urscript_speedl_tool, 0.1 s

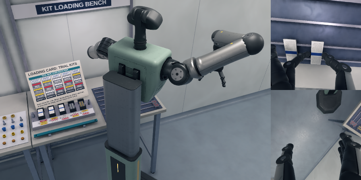R 489 913 1319, 0 100 0, -83 0 56, 126, tips 0 -75 145, 23 74 147, 0 74 147, -23 74 147. L -93 1284 1808, 0 100 0, -93 0 -37, 32, tips 0 26 145, 23 -103 129, 0 -24 147, -23 -103 129. Base. Camera 1312, 1 60 80, 100 -1 0

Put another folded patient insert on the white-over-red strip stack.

speedl(in_tool([0.000, 0.000, 0.000, 0.00, 0.00, 0.00]), a=5) # right
rq_move(0) # right
set_thumb([0.000, 0.000, 0.000]) # right
set_index([0.000, 0.000, 0.000]) # right
set_middle([0.000, 0.000, 0.000]) # right
set_ring([0.000, 0.000, 0.000]) # right
speedl(in_tool([0.000, 0.000, 0.000, 0.00, 0.00, 0.00]), a=5) # left
rq_move(194) # left
set_thumb([0.000, -0.020, 0.001]) # left
set_index([0.000, 0.000, 0.000]) # left
set_middle([0.000, 0.020, 0.001]) # left
set_ring([0.000, 0.000, 0.000]) # left
set_base([0.000, 0.000, 0.00])
